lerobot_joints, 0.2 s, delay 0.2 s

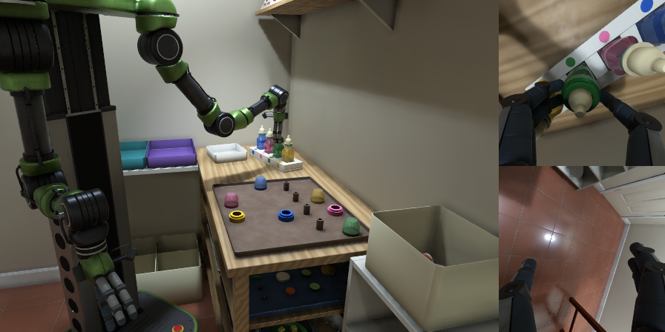R joints 14 -11 117 0 -103 0, 471 -319 829, 66 -17 -73, 71 -18 68, 126, tips 0 -75 146, 12 74 147, -12 74 147. L joints 73 33 79 -23 -79 -145, 228 830 932, 0 -1 -100, -34 94 -1, 46, tips 0 32 145, 12 -32 146, -12 -31 146. Torso joints 618. Base. Camera 994 -642 1350, -51 80 -32, 84 54 0
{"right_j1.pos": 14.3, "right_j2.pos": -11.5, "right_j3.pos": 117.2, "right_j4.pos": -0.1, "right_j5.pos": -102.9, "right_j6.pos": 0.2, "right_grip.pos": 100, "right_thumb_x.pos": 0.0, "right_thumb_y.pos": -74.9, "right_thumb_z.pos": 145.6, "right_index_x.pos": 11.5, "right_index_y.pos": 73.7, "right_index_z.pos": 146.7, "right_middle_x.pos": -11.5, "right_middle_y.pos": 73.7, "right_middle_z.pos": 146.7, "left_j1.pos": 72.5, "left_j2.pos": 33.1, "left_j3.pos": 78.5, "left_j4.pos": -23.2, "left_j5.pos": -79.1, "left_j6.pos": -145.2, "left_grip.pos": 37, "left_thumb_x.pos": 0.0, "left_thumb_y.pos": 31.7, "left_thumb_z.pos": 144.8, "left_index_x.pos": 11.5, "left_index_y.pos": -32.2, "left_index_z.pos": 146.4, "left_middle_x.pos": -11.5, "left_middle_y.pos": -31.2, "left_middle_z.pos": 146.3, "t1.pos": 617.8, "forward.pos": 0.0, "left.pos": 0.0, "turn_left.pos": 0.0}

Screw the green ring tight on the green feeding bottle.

{"right_j1.pos": 14.3, "right_j2.pos": -11.5, "right_j3.pos": 117.2, "right_j4.pos": -0.1, "right_j5.pos": -102.8, "right_j6.pos": 0.2, "right_grip.pos": 100, "right_thumb_x.pos": 0.0, "right_thumb_y.pos": -74.8, "right_thumb_z.pos": 145.6, "right_index_x.pos": 11.5, "right_index_y.pos": 73.6, "right_index_z.pos": 146.8, "right_middle_x.pos": -11.5, "right_middle_y.pos": 73.6, "right_middle_z.pos": 146.8, "left_j1.pos": 72.5, "left_j2.pos": 33.1, "left_j3.pos": 78.5, "left_j4.pos": -23.1, "left_j5.pos": -79.2, "left_j6.pos": -145.2, "left_grip.pos": 45, "left_thumb_x.pos": 0.0, "left_thumb_y.pos": 38.2, "left_thumb_z.pos": 145.1, "left_index_x.pos": 11.5, "left_index_y.pos": -37.9, "left_index_z.pos": 146.7, "left_middle_x.pos": -11.5, "left_middle_y.pos": -37.3, "left_middle_z.pos": 146.5, "t1.pos": 617.8, "forward.pos": 0.0, "left.pos": -0.1, "turn_left.pos": 0.0}
